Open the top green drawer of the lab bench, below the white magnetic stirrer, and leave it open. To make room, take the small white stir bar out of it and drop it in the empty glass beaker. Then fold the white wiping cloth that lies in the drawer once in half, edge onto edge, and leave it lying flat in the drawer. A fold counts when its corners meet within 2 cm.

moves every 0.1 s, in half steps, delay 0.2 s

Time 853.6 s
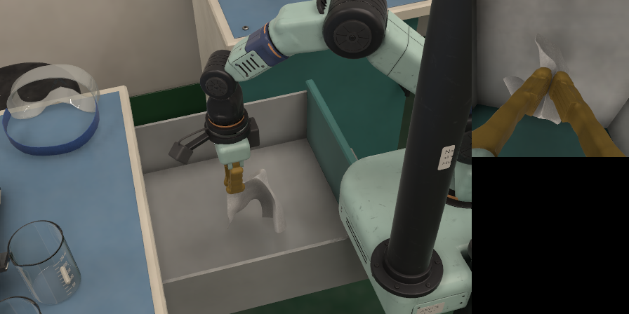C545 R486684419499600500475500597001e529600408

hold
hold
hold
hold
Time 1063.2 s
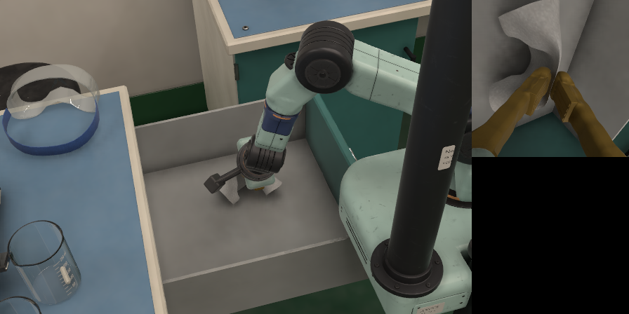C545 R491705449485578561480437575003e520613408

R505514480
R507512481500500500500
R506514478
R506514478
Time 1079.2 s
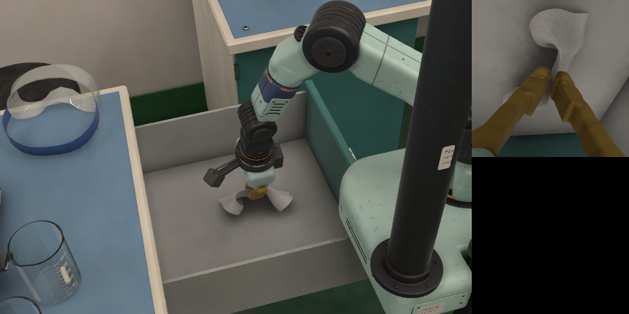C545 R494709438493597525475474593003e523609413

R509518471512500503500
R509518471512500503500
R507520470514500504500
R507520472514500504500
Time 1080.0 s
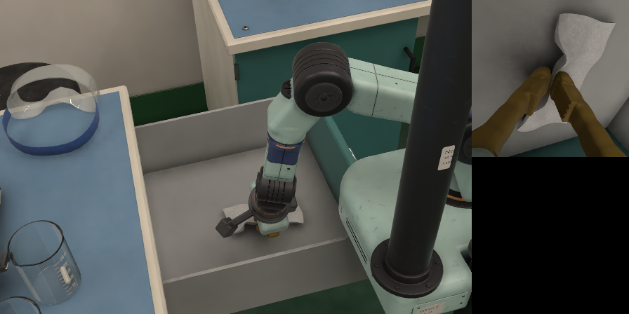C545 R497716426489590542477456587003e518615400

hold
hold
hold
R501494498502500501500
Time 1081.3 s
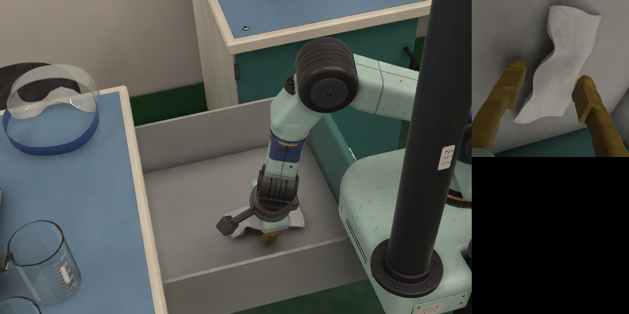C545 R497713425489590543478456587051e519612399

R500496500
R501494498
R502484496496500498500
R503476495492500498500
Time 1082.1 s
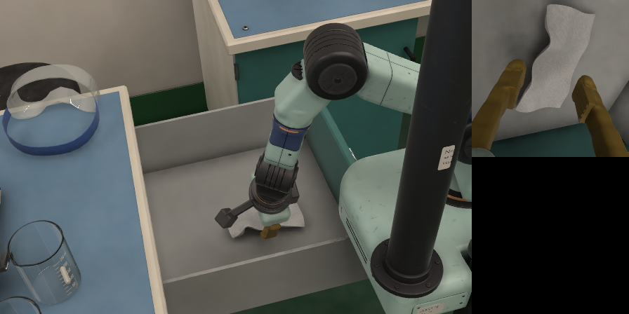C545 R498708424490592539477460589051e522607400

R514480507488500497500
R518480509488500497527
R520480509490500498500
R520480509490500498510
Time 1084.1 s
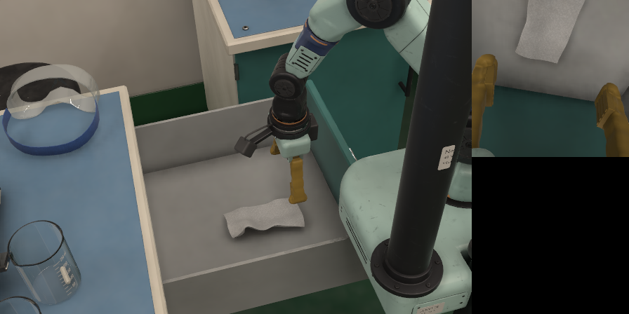C545 R509693433497600507475493596100e537594414

R490508511498464499500
R492508512497462501500
R492506512497462501500
R492506512498464499500
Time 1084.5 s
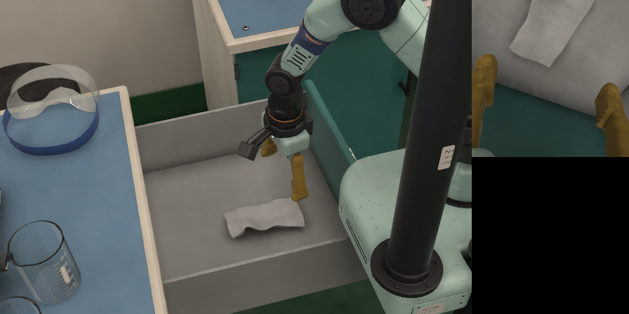C545 R507695435497600504453495588100e536595416

R492506512498464499500
R492508512498462499500
R494508513496462498500
R494508513496464500500
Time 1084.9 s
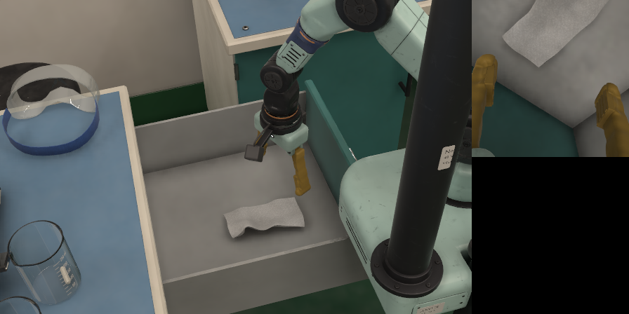C545 R505696438496600501431496572100e535598419

R493510514497464501500
R493508514497464501500
R491506514498462499500
R491508514498462499500
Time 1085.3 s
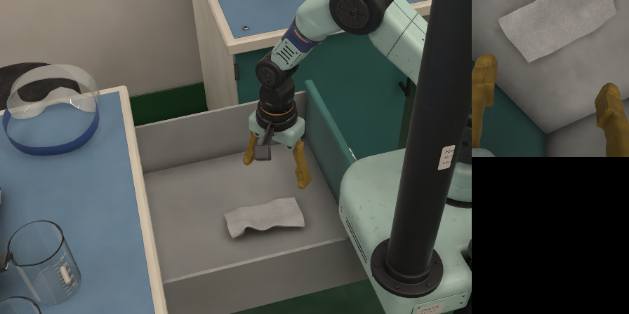C545 R503698440497600498414499551100e534601422

R491510514498464499500
R491512514497466501500
R494514513497466501500
R495520511497466501500
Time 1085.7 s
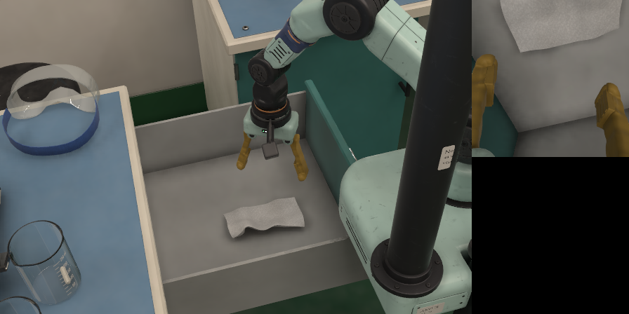C545 R501700443499600495404500526100e532604424

R495526511496468500500
R495532511497472501500
R498532510497476501500
R498532508497482501500
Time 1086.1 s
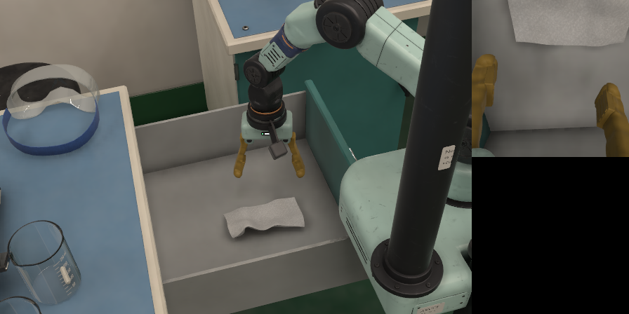C545 R500705445500600492400500503100e530610427

R499532506498488499500
R500532504500492500500
R500530504
R501524503
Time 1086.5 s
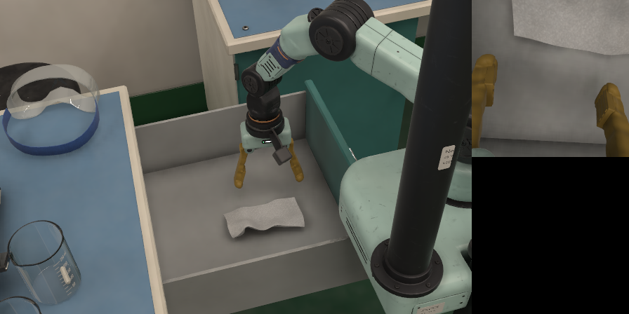C545 R500712447502599490400501490100e528616430

hold
R502502501
hold
hold
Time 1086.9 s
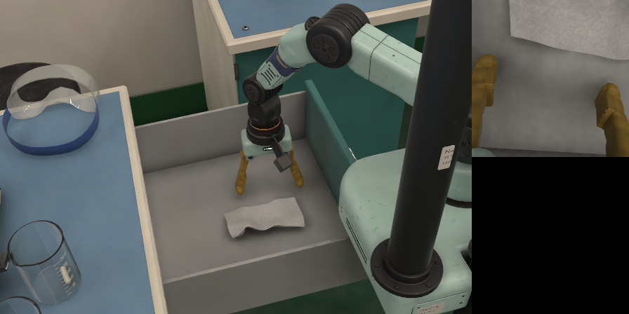C545 R500716447501600490401500490100e528620431

hold
R487500498502492501485
R475500497504484502470
R469502496505480503500
R469500496505480503460
R469500496504480502471
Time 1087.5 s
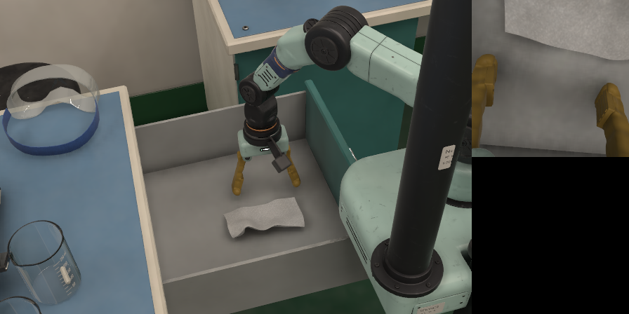C545 R497716447501600492401500484100e526621430

R468500498504480502479
R470500497505480503500
R471500495505480503483
R471500495505482503500
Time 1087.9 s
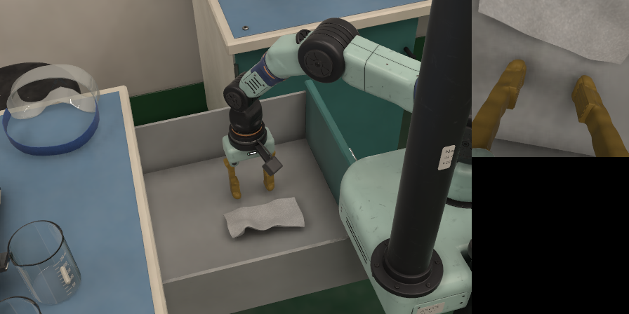C545 R491716446501600495405500470041e524624427

R473500496504482502500
R484500497502488501500
R494500499
hold
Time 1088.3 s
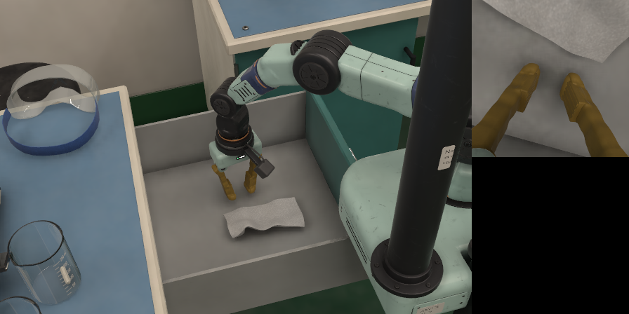C545 R485716445501600499410500457024e522628425

hold
R500500500500500500540
R500500500500500500540
R500500500500500500540
R500500500500500500540
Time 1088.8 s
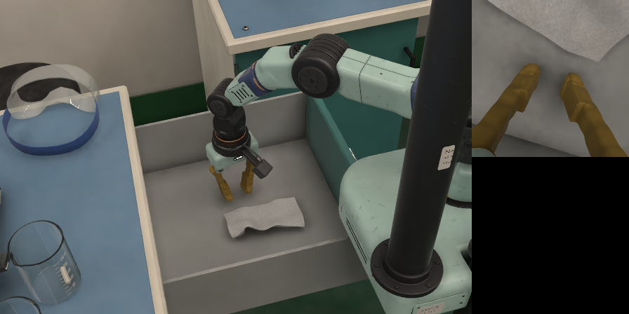C545 R484716445501600499411500455024e521628425

R500500500500500500540
R500500500500500500540
R500500500500500500536
hold
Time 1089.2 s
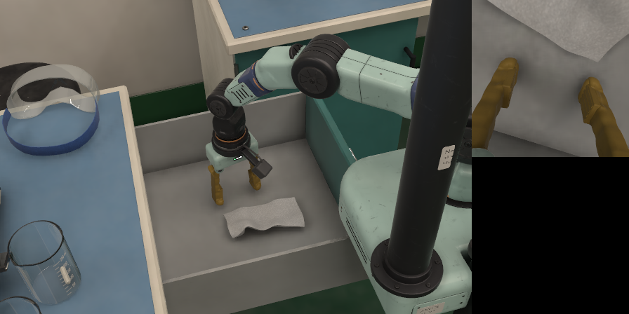C545 R484716445501600499411500455064e521628425

hold
hold
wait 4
R500482496
R500466491
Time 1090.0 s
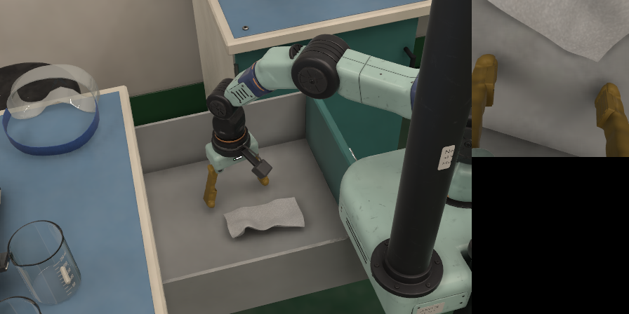C545 R484716445501600499411500455100e521628425

R497462488
R496470485500498500488
R492478480
R490486475500496500475
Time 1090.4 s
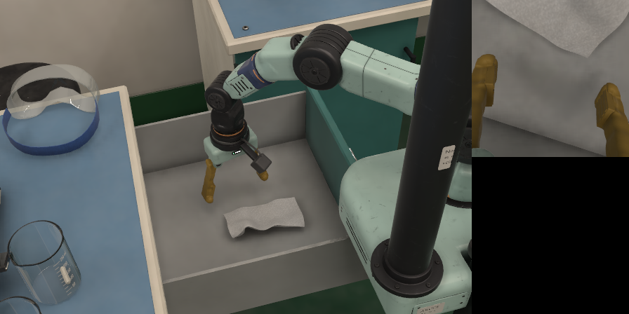C545 R483710443500600499411500455100e522623423

R488492470
R487494467500496500463
R485494466
R484496468499496502487
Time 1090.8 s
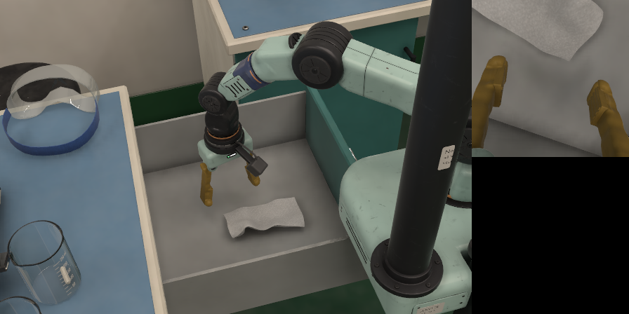C545 R481707437501600500412500453071e521620420

R483496470
R484498468498496499490
R484500468498496499500
R484504468500496500491
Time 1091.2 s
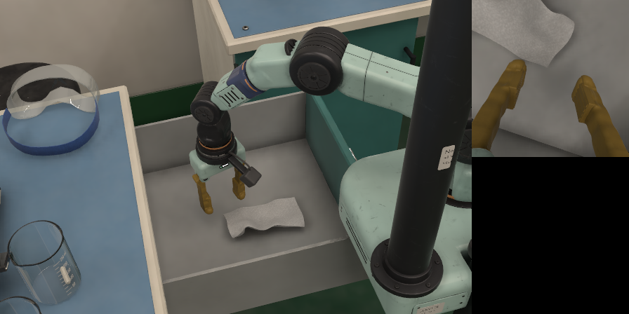C545 R478706430500600500413500451045e520620416

R485506471
R485510471499496502490
R486510469
R487510467500496500490
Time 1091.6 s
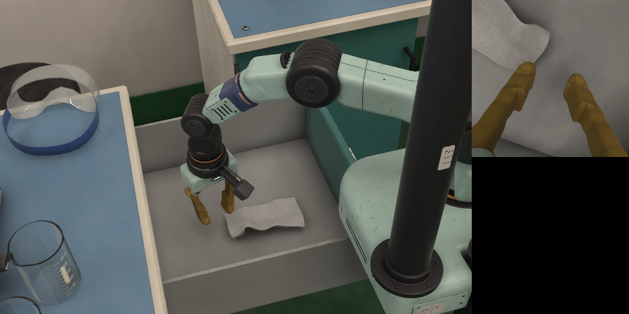C545 R475707424501600500414501449027e518622413

R487512467500496500500
R487514472
R490518480
R492524485
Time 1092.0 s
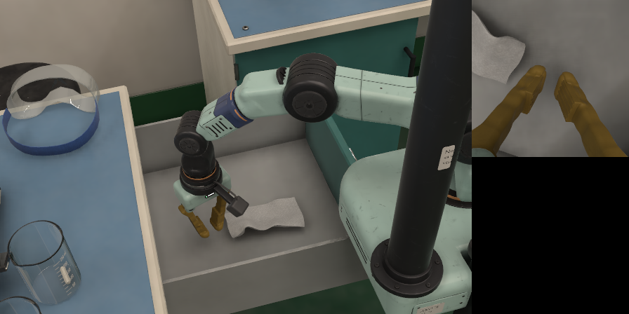C545 R472710417501600500416500446012e516625409

R492530489
R495532491
R498520495
hold
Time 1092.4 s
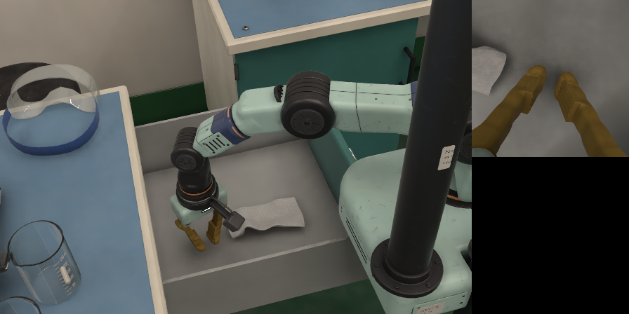C545 R470715414501600500416500446012e515631407

R500500500500498500500
R500500500
hold
hold
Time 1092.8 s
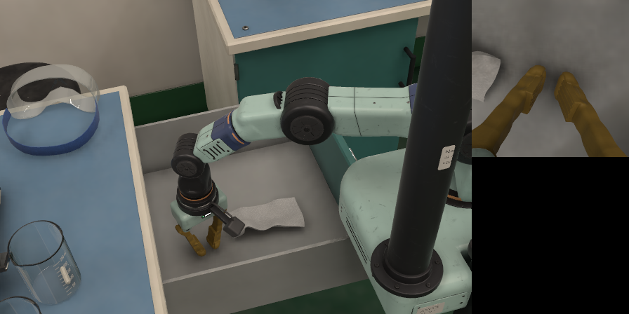C545 R470717414501600500416500445012e515633407

R503482504499504502500
R505464504497510501500
R506458505498514499500
R508464506501516498503
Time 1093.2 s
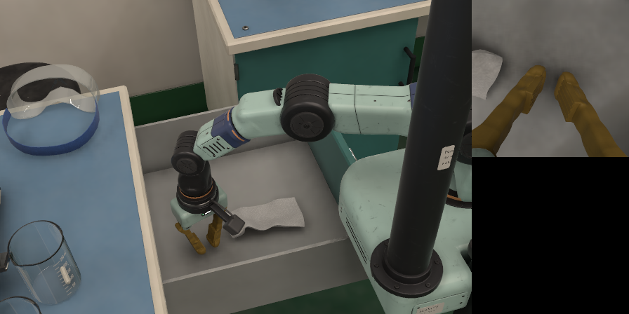C545 R470715414500600499415500447012e515632407

R510472507501520498500
R511480505498524499506
R514486504498526499500
R515490505500528500508
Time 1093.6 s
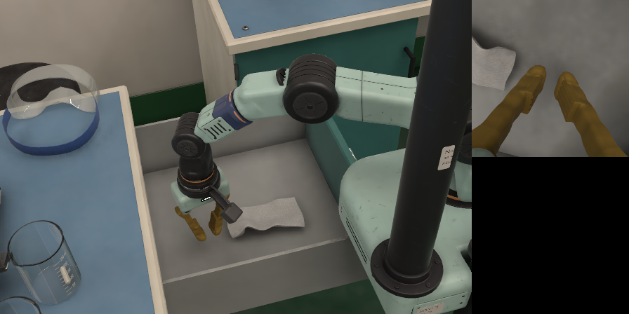C545 R472708415500600499409500459012e516624407

R516492508500530500500
R518492509501532498503
R519492507501532498500
R520492505500532500500
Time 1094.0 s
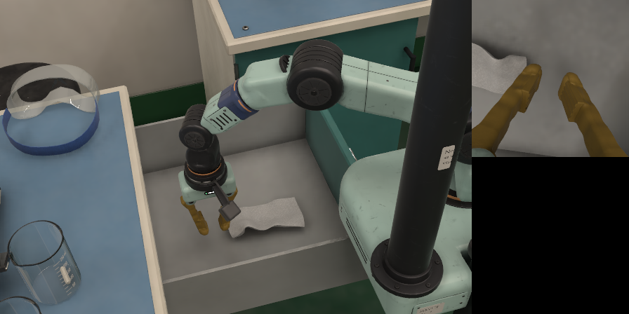C545 R475706417500600498402500478023e518620408

R519492507500532500500
R519492507500532500505
R517492506501532498500
R515492505501532498503
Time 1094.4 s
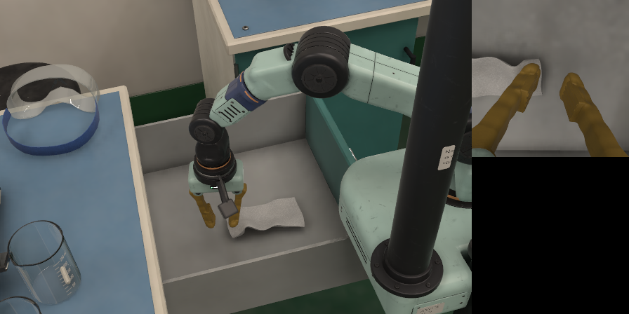C545 R479704418500600499400500502027e519615409

R517492506498530499500
R516492508498530499500
R517492506500532500500
R515492505502532501505
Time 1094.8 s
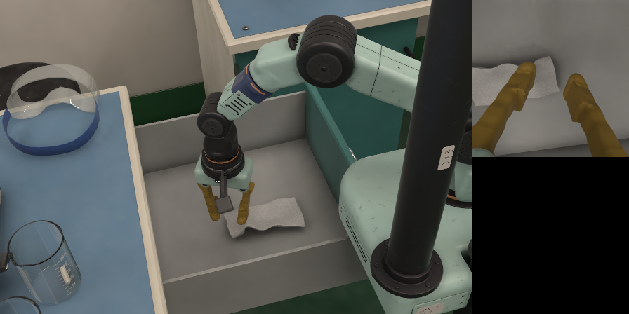C545 R482702419500600498403500525031e521612410

R515494505502532501500
R514496507502532501500
R515498505504530502500
R514498502505530503500
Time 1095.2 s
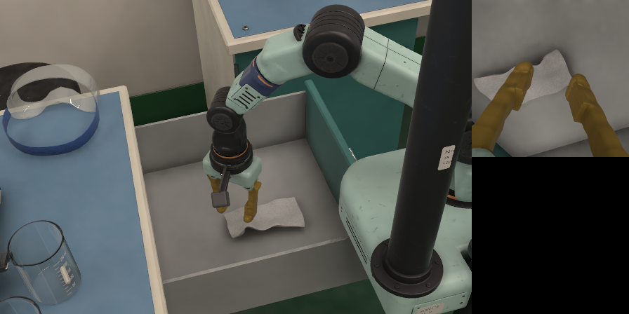C545 R485701421498600499412499547036e523608410

R514500502507530503500
R513502502508530506500
R514502502508530506500
R514502504508530506500
